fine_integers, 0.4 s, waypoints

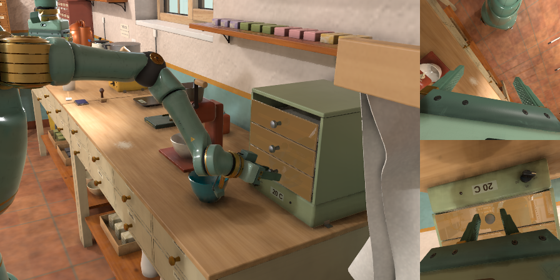R 362 -729 965, 66 -65 -37, 70 71 0, 44. L 410 -39 1231, 0 0 -100, 0 100 0, 110. Camera -713 -860 1449, 90 26 -34, 28 -96 1
36229,-72927,96512,7504,18363,-5151,4400,41049,-3884,123133,29,-31405,-7,11000

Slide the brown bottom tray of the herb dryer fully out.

36394,-73129,96532,7539,18304,-5094,3000,41031,-3886,123139,36,-31412,-12,11000
